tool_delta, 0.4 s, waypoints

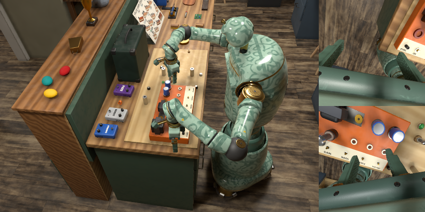R -13 1064 1209, 0 100 -1, -39 1 92, 56. L -11 1036 751, 0 100 0, 5 0 100, 110. Base. Camera 2079, -6 73 68, 100 8 0

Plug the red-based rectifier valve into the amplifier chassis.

R440658521499499525500 L499500500500500500500 B500500500
